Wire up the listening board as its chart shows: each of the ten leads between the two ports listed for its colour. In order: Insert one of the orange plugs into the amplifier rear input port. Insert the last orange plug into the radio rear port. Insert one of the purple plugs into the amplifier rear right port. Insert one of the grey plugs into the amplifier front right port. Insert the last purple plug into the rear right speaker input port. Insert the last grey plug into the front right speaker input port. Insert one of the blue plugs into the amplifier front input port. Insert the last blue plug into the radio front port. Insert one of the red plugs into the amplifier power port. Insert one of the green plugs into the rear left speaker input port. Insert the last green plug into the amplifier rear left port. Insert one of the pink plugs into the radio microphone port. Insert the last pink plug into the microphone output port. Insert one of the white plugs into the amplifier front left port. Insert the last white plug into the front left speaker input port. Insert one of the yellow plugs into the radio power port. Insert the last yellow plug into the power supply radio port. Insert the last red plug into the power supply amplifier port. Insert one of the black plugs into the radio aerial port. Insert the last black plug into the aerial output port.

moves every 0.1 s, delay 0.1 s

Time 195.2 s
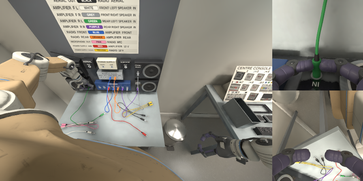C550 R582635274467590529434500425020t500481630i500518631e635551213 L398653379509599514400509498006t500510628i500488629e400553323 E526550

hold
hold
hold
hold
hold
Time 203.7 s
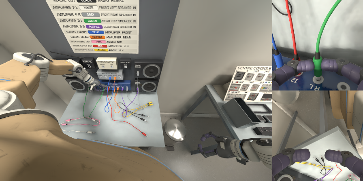C550 R582635274467590529434500425020t500481630i500518631e635551212 L432653376539591510408539501007t500512629i500489629e400554323 E526550

Lt500502500i500498500
L500499498
L500500490
L500501483
L500500487
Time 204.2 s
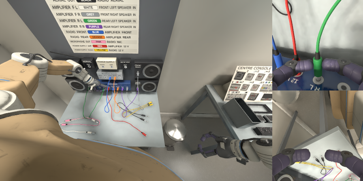C550 R582635273467590529434500425020t500481630i500518631e635551212 L431654374539592511408539501012t500514629i500486629e400553322 E526550

L500499496
hold
L501499499
hold
Lt500495501i500503501
hold
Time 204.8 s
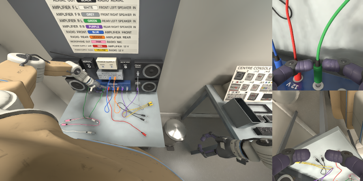C550 R582635273467590529434500425020t500481630i500518631e635551212 L432654372539592511408539501012t500515629i500486629e398553320 E526550

Lt500500501i500500501
Lt500496496i500509494
Lt500490492i500518488
Lt500485490i500523484
L500498501i500521486
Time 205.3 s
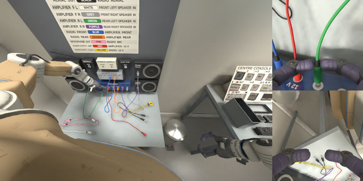C550 R582635274467590529434500425020t500481630i500518631e635551212 L432654372539592511408539501007t500512629i500488629e398553321 E526550

L500497505t500487492i500519488
L501497509t500486491i500521487
L501497513
L501497513
Li500522486
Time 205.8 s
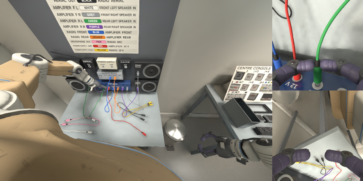C550 R582635274467590529434500425020t500481630i500518631e635551213 L432654375539592510408539501006t500511629i500489629e401555323 E526550

hold
hold
L500497501t500489493i500517490
L500497498t500496498i500506497
L497493490t500501500i500499500
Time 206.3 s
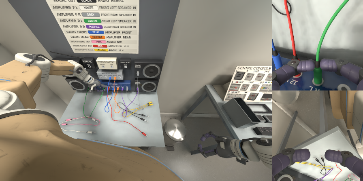C550 R582635274467590529434500425020t500481630i500518631e635551213 L432654376539592510408539501005t500511629i500489629e401554323 E526550

L494487479
L489485466500497502500t500504500i500496500
L484487457499495505500t500507501i500493501
L477491451498494506500i500494502
L472496449498493507500t500504501i500495502
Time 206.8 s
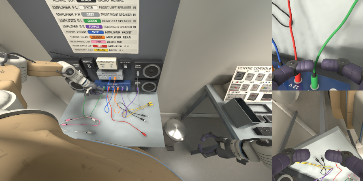C550 R582634273467590529434500425020t500481630i500518631e635551212 L427649362535593512406535497012t500515629i500487629e387548313 E526550

L468501448498492508500
L465505448498491509500
L464508451497491509500
L463512452497490509500
L464516455497490508500
